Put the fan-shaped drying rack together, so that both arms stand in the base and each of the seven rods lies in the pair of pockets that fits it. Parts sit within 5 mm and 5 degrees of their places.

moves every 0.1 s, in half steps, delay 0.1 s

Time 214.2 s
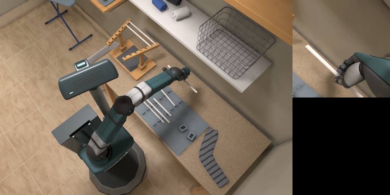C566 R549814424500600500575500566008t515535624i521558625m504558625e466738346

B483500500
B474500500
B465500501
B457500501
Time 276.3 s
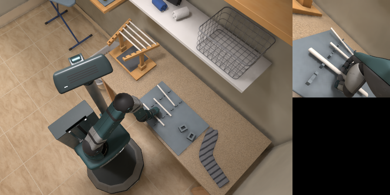C566 R502880385500600500580500561001t518534606i519556608m506544564e464741351

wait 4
Rt500501500i500498499
Rt500499500i500499500
Rt500498500i500502500
Rt500496500i500504500
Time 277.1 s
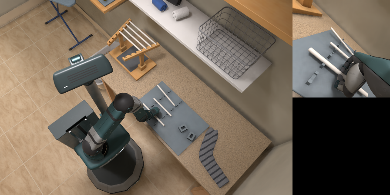C566 R502880385500600500580500561002t518534606i519557608m506544564e465741351

Rt499492499i499511499m500499503
Rt499491500i498511500m500499506
Rt500496500i499507500m500500506
Rm500500506
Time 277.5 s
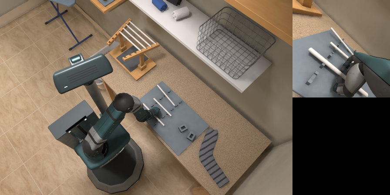C566 R502880385500600500580500561013t517526606i518566607m506543567e465741351

Rm500500505
Rt500501500
hold
hold
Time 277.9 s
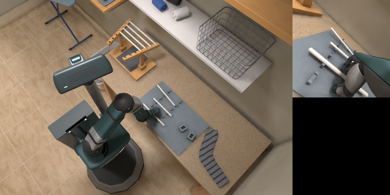C566 R502880385500600500580500561015t517526606i517568608m506543574e465741351

R499494498
R497488499
R500480500
R501476502
R502472499
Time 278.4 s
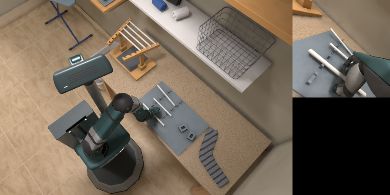C566 R502877384500600500580500561015t517526606i517568608m506543574e463740350

R502470499
R499474498
R497484499
R500492500
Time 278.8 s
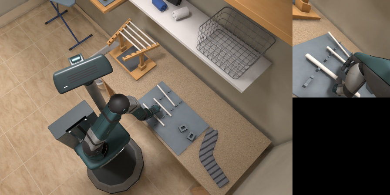C566 R502872384500600500580500560015t517526606i517568608m506543574e459735347

hold
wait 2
Rt500500501i499501502m500500501
Rt501494509i499508511m499501512
Rt500481517i500523517m498509532
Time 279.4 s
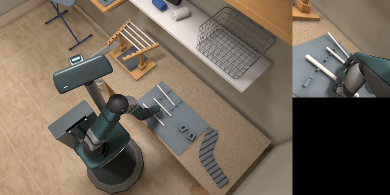C566 R502871384500600500580500560015t517526606i517568608m506543574e459735347

Rt500469516i502531514m498537547
Rt499470509i504525506m498560539
Rt499479501i504513501m499554520
Rt498490499i503507499m501528503
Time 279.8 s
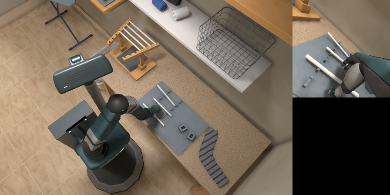C566 R502871384500600500580500560073t517498625i518599625m504573622e459735347

Rt498496499m501512499
hold
Rt499512501i500489501m500489500
R497500499t500512501m500488500
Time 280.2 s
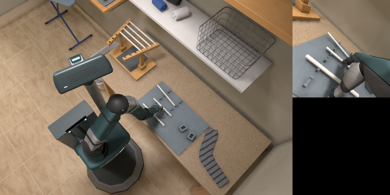C566 R502871384500600500580500560096t515488623i521606624m504605625e459735347

Rt500513501i500487501m500488500
Rt500511500i500489500m500488500
Rt500512500i500489500m500488500
Rt500512500i500490500m500488500
